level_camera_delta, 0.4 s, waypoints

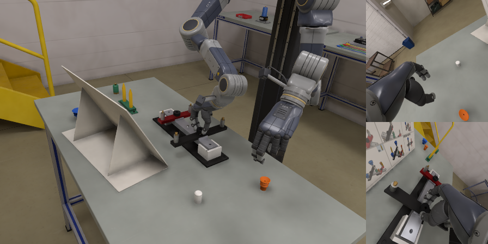R 88 552 921, 0 100 0, -59 0 81, 21, tips 16 26 124, 25 62 125, 6 63 125, -10 43 56, -22 42 51. L 233 440 626, 0 100 0, 68 0 74, 44, tips 15 -17 124, 23 -76 126, 6 -76 125, -10 -40 66, -21 -39 59. Base. Camera 635, 2 50 87, 100 -5 0

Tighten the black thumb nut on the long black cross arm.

R501501500500495500499t500499500i500501500m500501500r500500500l500500500 L500500500500500500501t500499500i500500500m500499500r500500500l500500499 B500500500
